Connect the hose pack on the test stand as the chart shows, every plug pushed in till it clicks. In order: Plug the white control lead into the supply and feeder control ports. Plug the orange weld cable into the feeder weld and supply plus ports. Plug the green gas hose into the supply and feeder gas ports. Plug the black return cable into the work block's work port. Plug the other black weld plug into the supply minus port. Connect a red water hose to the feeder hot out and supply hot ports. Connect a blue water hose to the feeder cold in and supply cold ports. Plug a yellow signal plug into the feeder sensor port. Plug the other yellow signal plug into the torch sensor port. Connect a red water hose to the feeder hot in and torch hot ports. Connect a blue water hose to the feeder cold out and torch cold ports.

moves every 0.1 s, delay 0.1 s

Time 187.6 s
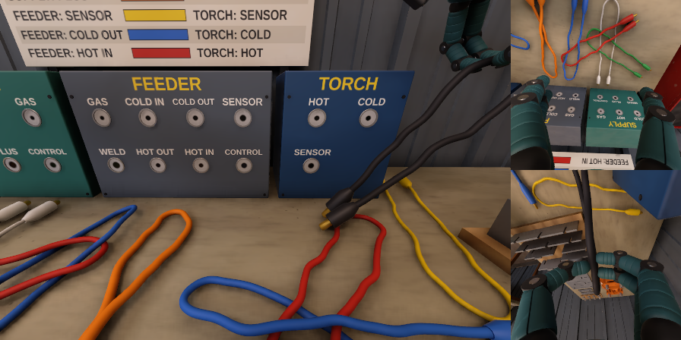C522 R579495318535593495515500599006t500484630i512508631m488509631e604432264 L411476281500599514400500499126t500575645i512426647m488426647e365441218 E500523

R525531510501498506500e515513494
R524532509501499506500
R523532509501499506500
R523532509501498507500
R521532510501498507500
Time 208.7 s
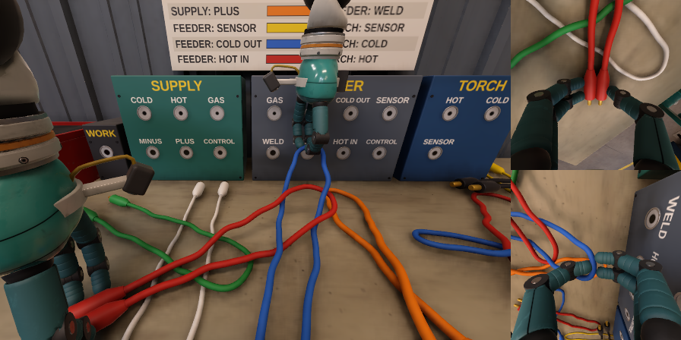C522 R525524332499600509495491599003t500487630i512507632m488507632e581446282 L460548276500600500555500417031t500524645i512476646m488476646e388468270 E500523

R506460484496496499500 L500501500
R507460484496496500500
R509461484496496500500e509479488 Li500503499
R512463485497496499500
R514464486497496499500
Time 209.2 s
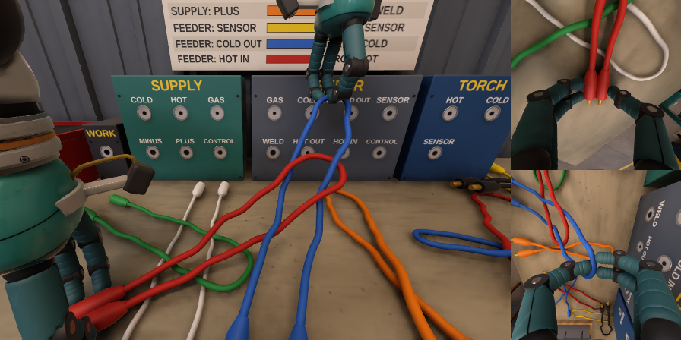C522 R529502323500600502488497599003t500487630i512507632m488507632e587436276 L460548276500600500555500417032t500525645i512477646m488476646e388467270 E500523

R516465486498495500500
R518467487499495500500
R519467488499495499500
R519468488499495499500m500493495
R520468488500495499500e513487483 Lm500504500
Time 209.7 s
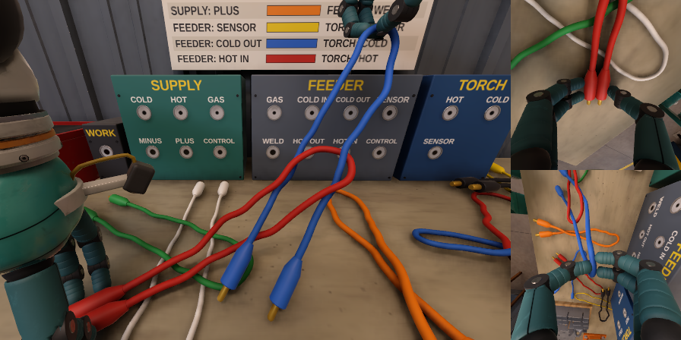C522 R537484316500600500480500598003t500487630i512507632m488508632e594428268 L460548276500600500555500417032t500525645i512476645m488476646e388467270 E500523

R521468488500495500500 Lt500494498i500504499m500504499
R521469488499495500500 Lt500492498m500505499
R522472488499495500500 Lt500491498i500505499m500506499
R524475488500495499500 Li500506499m500506499
R526477487500494499500 Lt500490498m500507499
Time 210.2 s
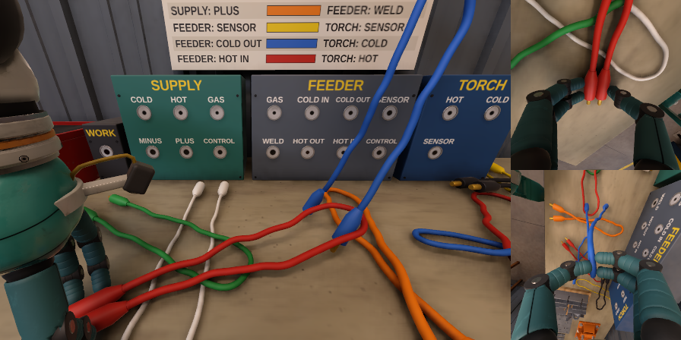C522 R549467309500600500471500596003t500487630i512507632m488508632e602423260 L460548276500600500555500417031t500525645i512477645m488476646e388467270 E500523

R527480487499495500500t500508496 Lt500491497
R527482488499495500500 Lt500490497i500507498
R527483488499495500500 Lm500508498
R527483488500495499500e513499483
R523486490500496499500e510498485
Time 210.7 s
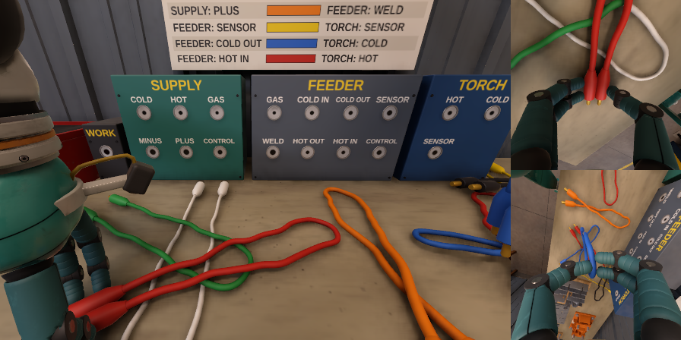C522 R563456302500600500461500592003t500487630i512507632m488508632e611423251 L460548276500600500555500417031t500524645i512476646m488476646e388467270 E500523

R518489492500497500500 Le501497501
R510494496
hold
R500500500499500499500
hold
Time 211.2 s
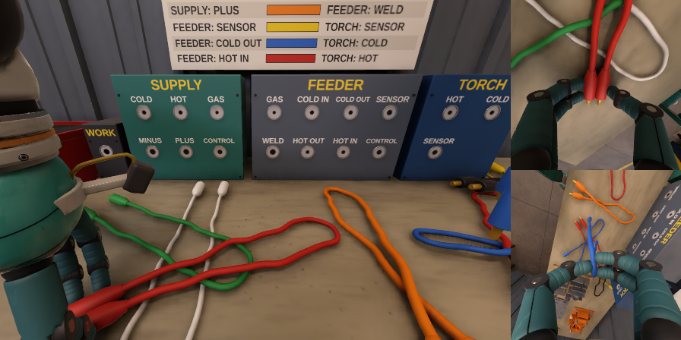C522 R571451298500600500457499590003t500487630i512507632m488508632e614423246 L460548276500600500555500417031t500524645i512476646m488476646e389466270 E500523

hold
hold
hold
Li500508498
hold
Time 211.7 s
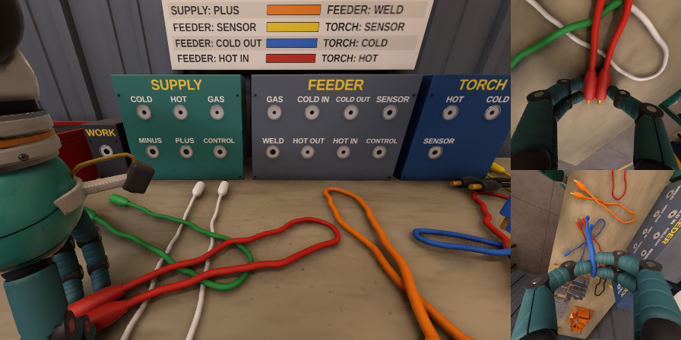C522 R571451298500600500457500590003t500487630i512507632m488508632e614423246 L460548276500600500555500417031t500524645i512476646m488476646e389466270 E500523

hold
hold
hold
hold
hold
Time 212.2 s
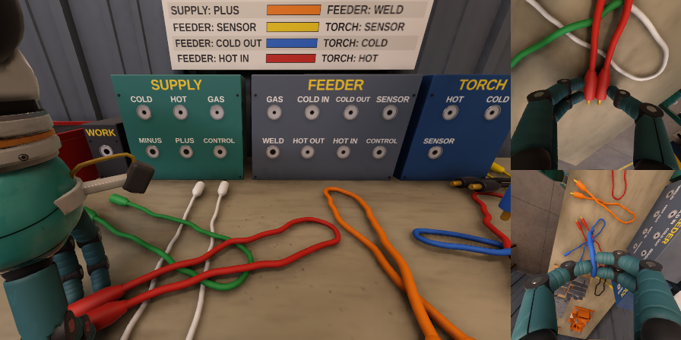C522 R571451298500600500457500590003t500487630i512507632m488508632e614423246 L460548276500600500555500417031t500524645i512477646m488476646e389466270 E500523

hold
hold
hold
hold
hold
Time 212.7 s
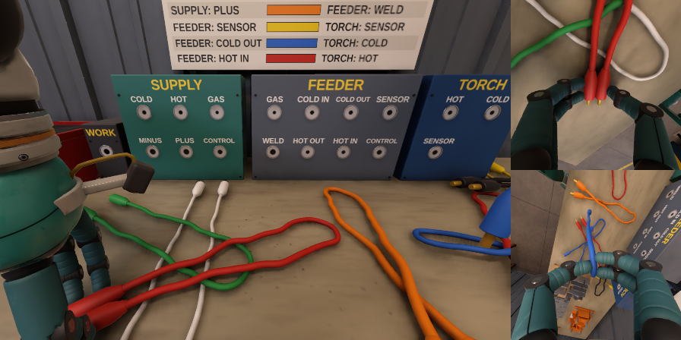C522 R571452298500600500457500590003t500487630i512507632m488508632e614423246 L460548276500600500555500417031t500524645i512477646m488476646e389466270 E500523

hold
hold
hold
hold
hold
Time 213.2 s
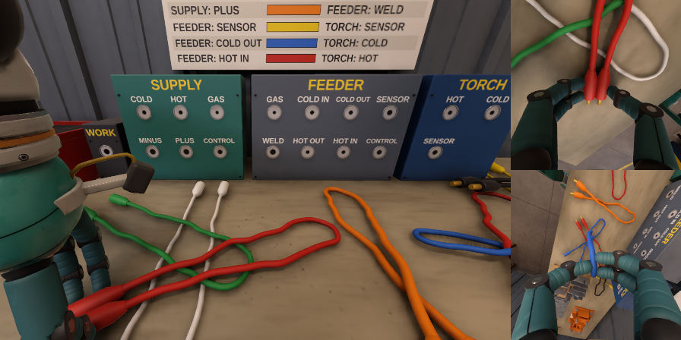C522 R571452298501600500457500590003t500487630i512507632m488508632e614423246 L460548276500600500555500417031t500524645i512477646m488476646e389466270 E500523

hold
hold
hold
hold
hold
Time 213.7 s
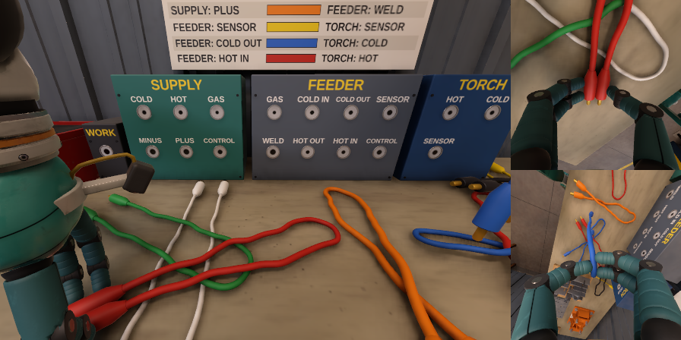C522 R571451298500600500457500590003t500487630i512507632m488508632e614423246 L460548276500600500555500417031t500524645i512477646m488476646e389466270 E500523

hold
hold
hold
hold
hold
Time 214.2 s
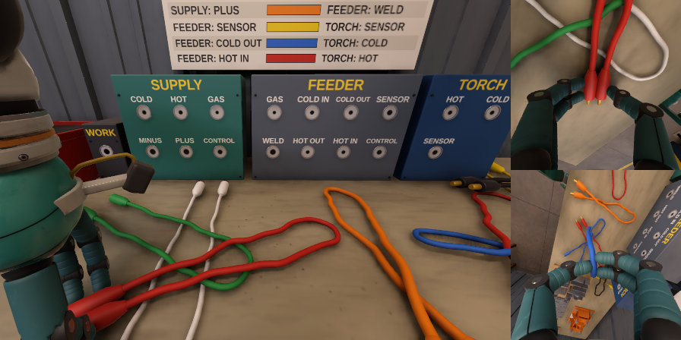C522 R571452298500600500457500590003t500487630i512507632m488508632e614423246 L460548276500600500555500417031t500524645i512477646m488476646e389466270 E500523

hold
hold
hold
hold
hold
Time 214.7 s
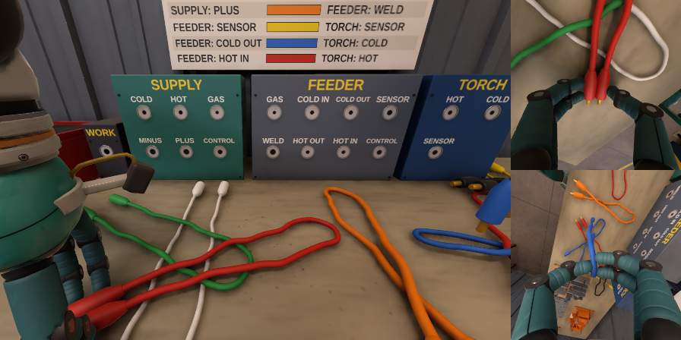C522 R571451298500600500457500590003t500487630i512507632m488508632e614423246 L460548276500600500555500417031t500524645i512477646m488476646e389466270 E500523

hold
hold
hold
hold
hold
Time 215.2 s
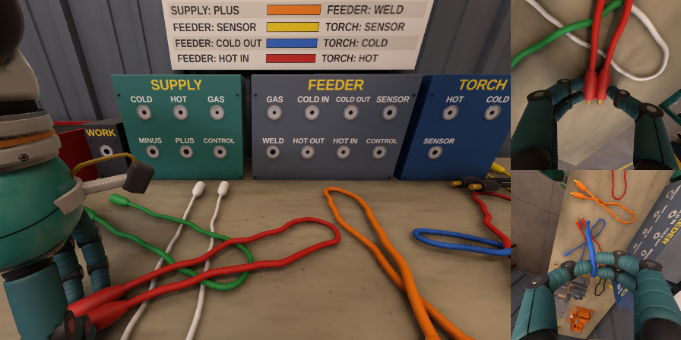C522 R571452298500600500457500590003t500487630i512507632m488508632e614423246 L460548276500600500555500417031t500524645i512477646m488476646e389466270 E500523

hold
hold
hold
hold
hold
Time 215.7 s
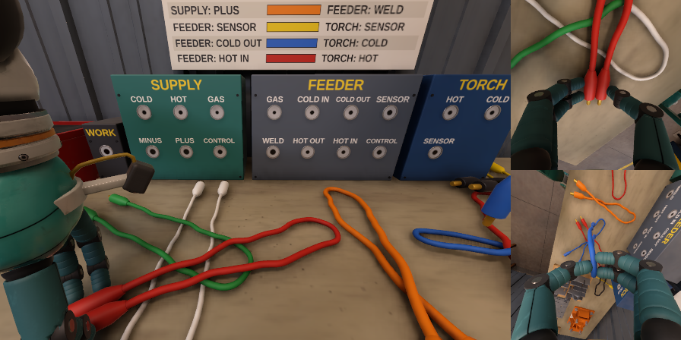C522 R571452298500600500457500590003t500487630i512507632m488508632e614423246 L460548276500600500555500417031t500524645i512477646m488476646e389466270 E500523

hold
hold
hold
hold
hold
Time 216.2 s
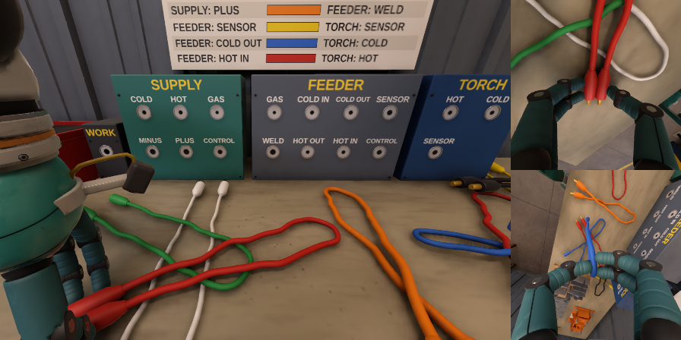C522 R571452298500600500457500590003t500487630i512507632m488508632e614423246 L460548276500600500555500417031t500524645i512477646m488476646e389466270 E500523

hold
hold
hold
hold
hold
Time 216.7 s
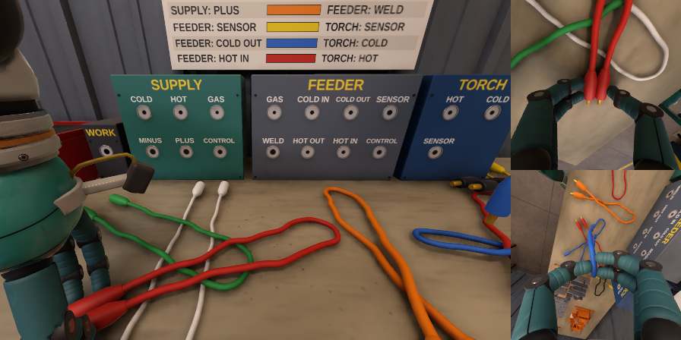C522 R571452298500600500457500590003t500487630i512507632m488508632e614423246 L460548276500600500555500417031t500524645i512477646m488476646e389466270 E500523

hold
hold
hold
hold
hold
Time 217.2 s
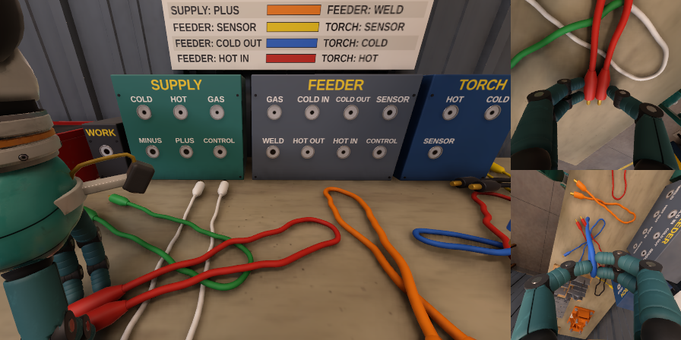C522 R571452298500600500457500590003t500487630i512507632m488508632e614423246 L460548276500600500555500417031t500524645i512477646m488476646e389466270 E500523

hold
hold
hold
hold
hold
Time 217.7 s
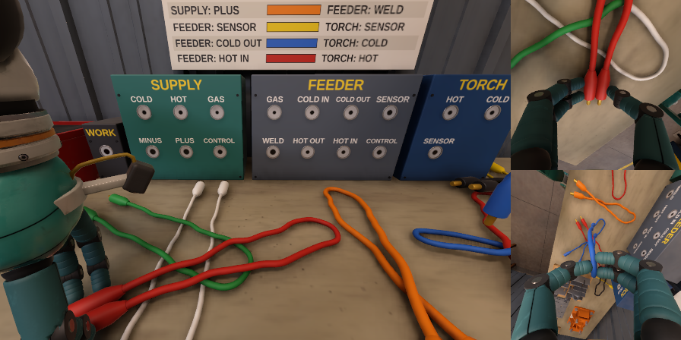C522 R571452298500600500457500590003t500487630i512507632m488508632e614423246 L460548276500600500555500417031t500524645i512477646m488476646e389466270 E500523

hold
hold
hold
hold
hold
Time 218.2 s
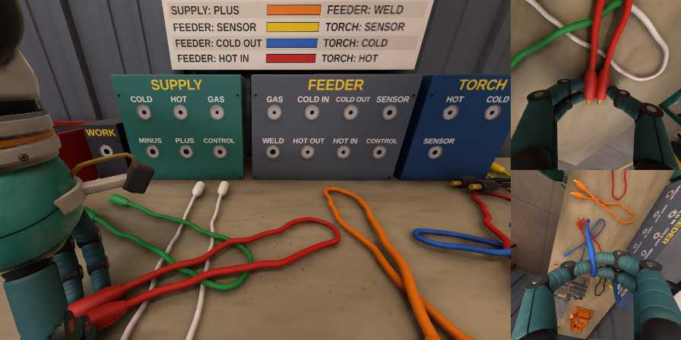C522 R571452298500600500457500590003t500487630i512507632m488508632e614423246 L460548276500600500555500417031t500524645i512477646m488476646e389466270 E500523

Lm500507499
hold
hold
hold
Lm500508498
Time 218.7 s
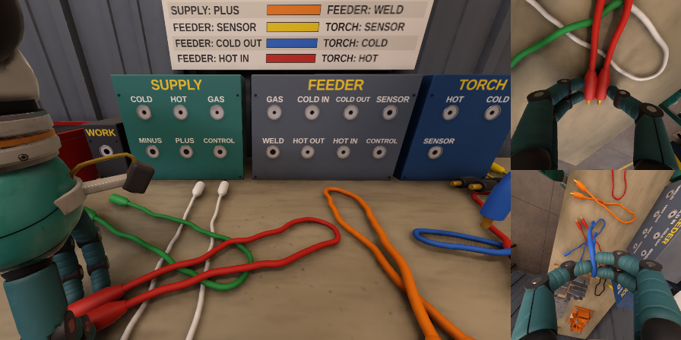C522 R571452298500600500457500590003t500487630i512507632m488508632e614423246 L460548276500600500555500417031t500524645i512477646m488476646e389466270 E500523

hold
hold
hold
hold
hold
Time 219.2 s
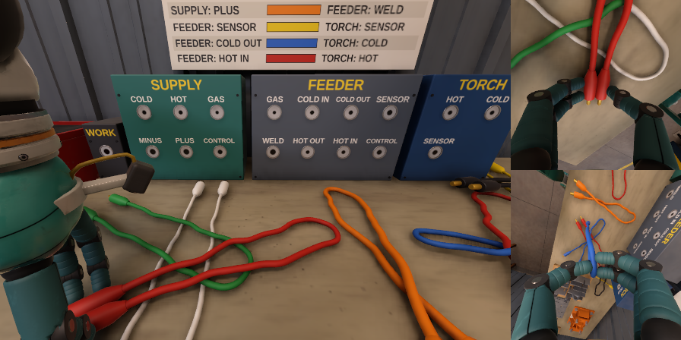C522 R571452298500600500457500590003t500487630i512507632m488508632e614423246 L460548276500600500555500417031t500524645i512477646m488476646e389466270 E500523

hold
hold
hold
hold
hold
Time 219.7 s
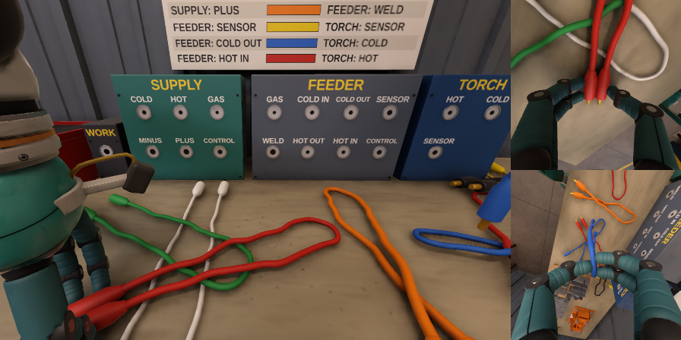C522 R571452298500600500457500590003t500487630i512507632m488508632e614423246 L460548276500600500555500417031t500524645i512477646m488476646e389466270 E500523

hold
hold
hold
hold
hold
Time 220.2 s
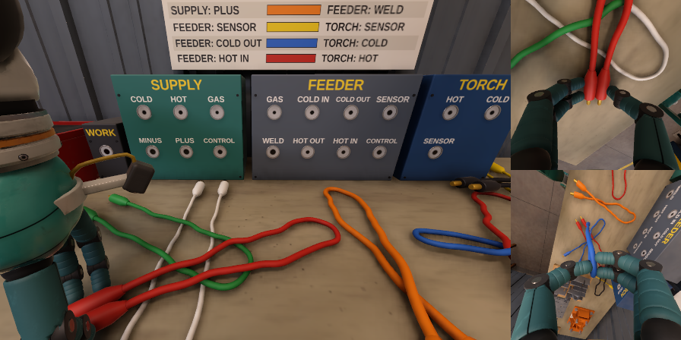C522 R571452298500600500457500590003t500487630i512507632m488508632e614423246 L460548276500600500555500417031t500524645i512477646m488476646e389466270 E500523

hold
hold
hold
hold
hold
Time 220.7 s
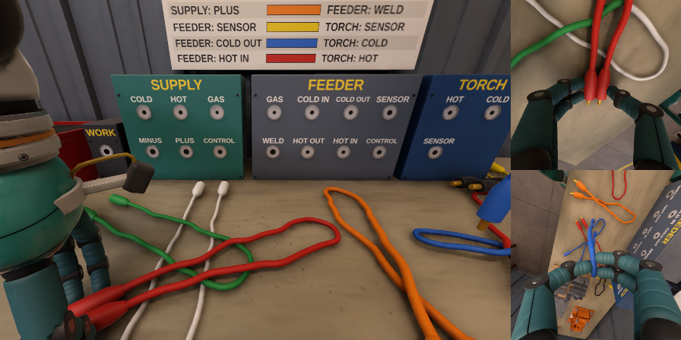C522 R571452298500600500457500590003t500487630i512507632m488508632e614423246 L460548276500600500555500417031t500524645i512477646m488476646e389466270 E500523

hold
hold
hold
hold
hold
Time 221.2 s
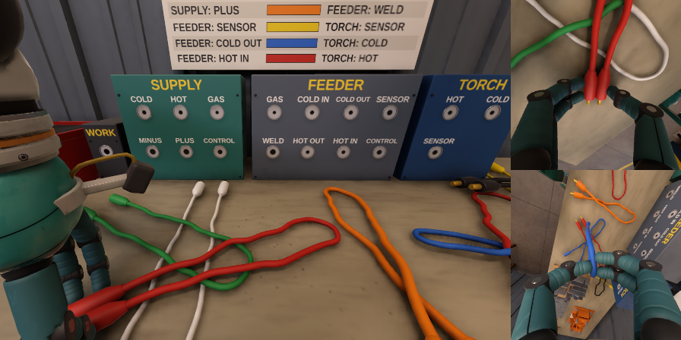C522 R571452298500600500457500590003t500487630i512507632m488508632e614423246 L460548276500600500555500417031t500524645i512477646m488476646e389466270 E500523

hold
hold
hold
hold
hold
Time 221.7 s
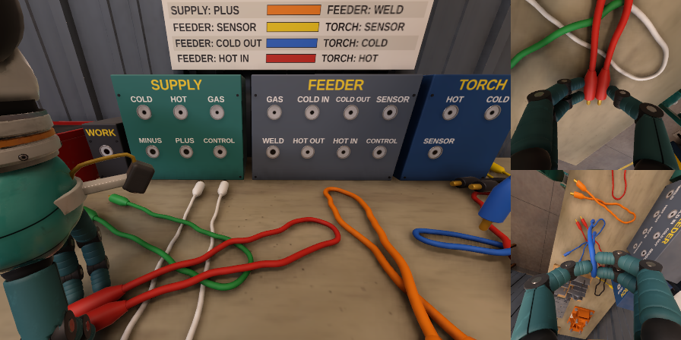C522 R571452298500600500457500590003t500487630i512507632m488508632e614423246 L460548276500600500555500417031t500524645i512477646m488476646e389466270 E500523

hold
hold
hold
hold
hold
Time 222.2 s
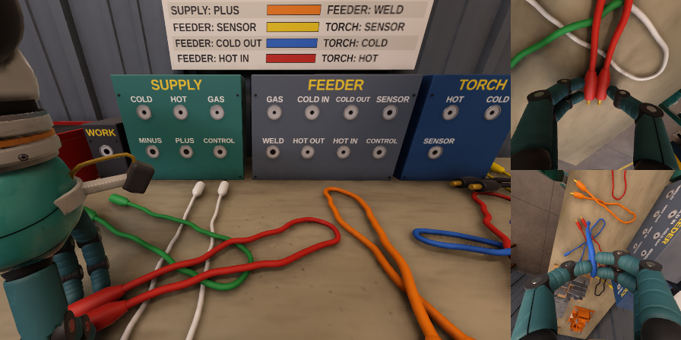C522 R571452298500600500457500590003t500487630i512507632m488508632e614423246 L460548276500600500555500417030t500524645i512477646m488476646e389466270 E500523

hold
hold
hold
hold
hold
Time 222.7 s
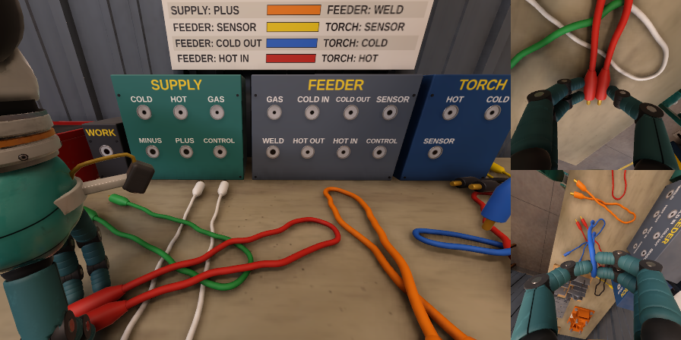C522 R571452298500600500457500590003t500487630i512507632m488508632e614423246 L460548276500600500555500417030t500524645i512477646m488476646e389466270 E500523

hold
hold
hold
hold
hold
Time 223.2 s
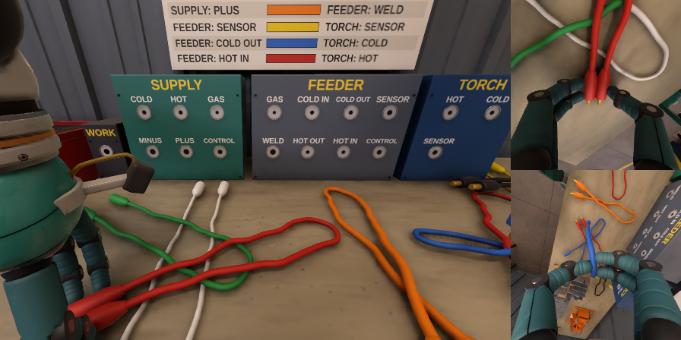C522 R571452298500600500457500590003t500487630i512507632m488508632e614423246 L460548276500600500555500417030t500524645i512477646m488476646e389466270 E500523

hold
hold
hold
hold
hold
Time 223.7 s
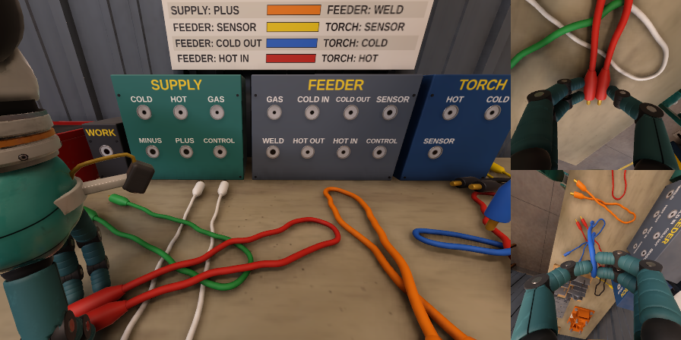C522 R571452298500600500457500590003t500487630i512507632m488508632e614423246 L460548276500600500555500417030t500524645i512477646m488476646e389466270 E500523

hold
hold
hold
hold
hold
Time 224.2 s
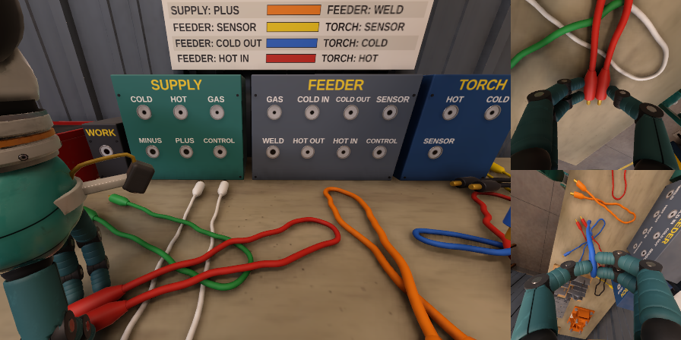C522 R571452298500600500457500590003t500487630i512507632m488508632e614423246 L460548276500600500555500417030t500524645i512477646m488476646e389466270 E500523

Li500508497
hold
hold
Lm500507499
Li500508498
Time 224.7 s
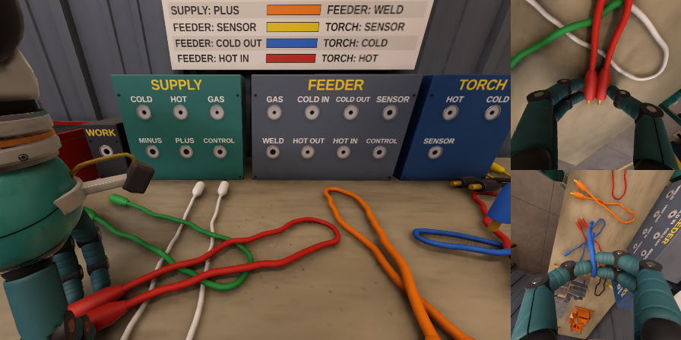C522 R571451298500600500457500590003t500487630i512507632m488508632e614423246 L460548276500600500555500417030t500524645i512477646m488476646e389466270 E500523

hold
hold
hold
hold
hold
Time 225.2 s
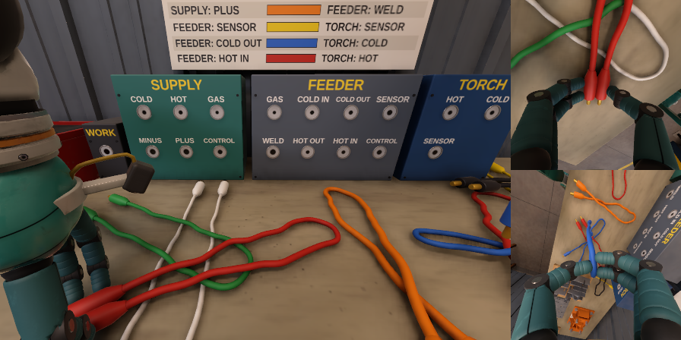C522 R571452298500600500457500590003t500487630i512507632m488508632e614423246 L460548276500600500555500417031t500524645i512477646m488476647e389466270 E500523

hold
hold
hold
Lm500508498
hold
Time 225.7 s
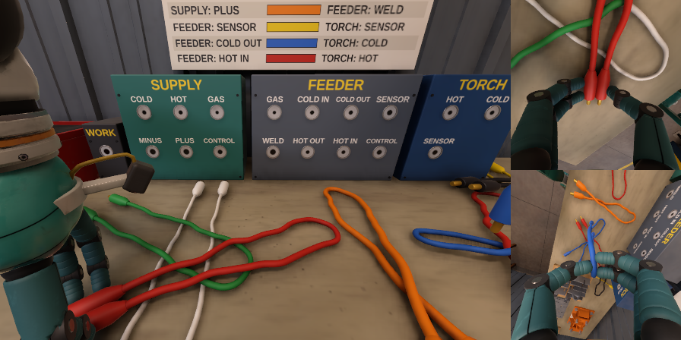C522 R571452298500600500457500590003t500487630i512507632m488508632e614423246 L460548276500600500555500417031t500524645i512477646m488476647e389466270 E500523

hold
Le498509498
Lm500507498e495521496
Le494528494
Le495531493
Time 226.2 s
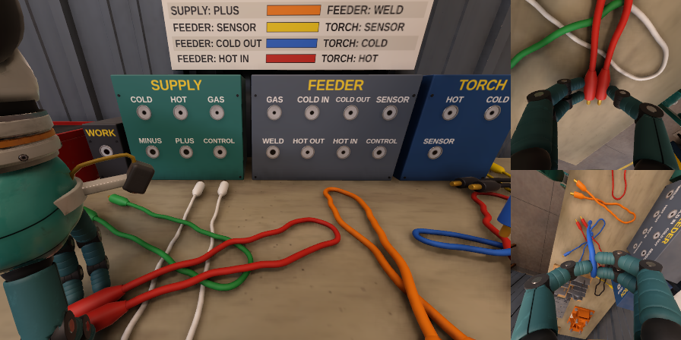C522 R571452298500600500457500590003t500487630i512507632m488508632e614423246 L460548276500600500555500417030t500524645i512477646m488476646e388470269 E500523

Le496531492
Le498532492
Le499532492
Le501533492
L499501500e502533491
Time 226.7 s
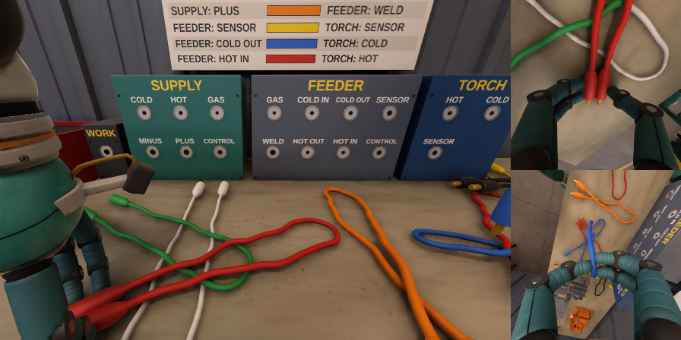C522 R571452298500600500457500590003t500487630i512507632m488508632e614423246 L460548276500600500555500417030t500524645i512477646m488476646e386486266 E500523

R504500497501499501500 L495501498e499521490
R512501491501498502500 L489501494e491503489
R522503484502498503500 L485501491500501501500
R529505479502498503500 L482501490500502501500
R533505476502497504500 L482501489500502500500
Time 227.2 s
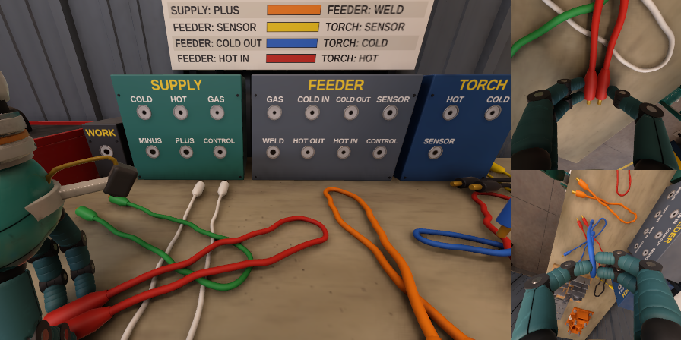C522 R576452295498600502455498589003t500487630i512507632m488508632e619425241 L456548274500600500555500416030t500524645i512477646m488476646e383493260 E500523

R533505476502497504500 L481501489
R532505477502497504500 L481501489500501500500
R529505479501498504500 L481501490500502500500
R525504482501499503500 L482501490
R521504485501499502500 L484501491500502500500m500507499e488500480
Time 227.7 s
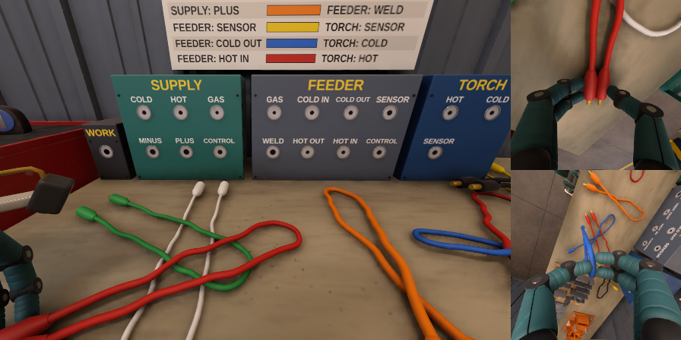C522 R593455282490599506451490587003t500487630i512507632m488508632e631435223 L447548269500600500552500415030t500524645i512477646m488476646e374489251 E500523

R515503489 L488501493e493516480
R507501495 L493501496e498522485
Le502520492
R501500499500500500500 Lt500493498i500506498m500505499e503517495
R508503494500500501500 Lt500498500i500502500m500501500
